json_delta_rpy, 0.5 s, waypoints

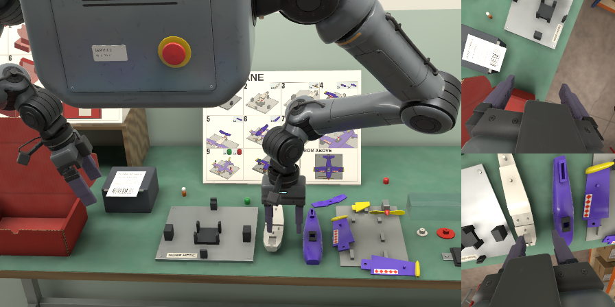R 234 -199 861, 0 0 -100, -3 -100 0, 55. L 206 224 982, 6 -34 -94, -99 -17 0, 94. Base. Camera -936 -235 1737, 86 11 -50, 9 -99 -5

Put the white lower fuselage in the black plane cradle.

{"right": {"position": {"x": 36.5, "y": 22.9, "z": -1.0}, "rotation": {"roll": 0.1, "pitch": -0.1, "yaw": -0.5}, "grip": 0.64}, "left": {"position": {"x": 0.3, "y": 0.3, "z": 0.1}}, "base": {"forward": -0.1, "left": 0.0, "turn_left": 0.0}}
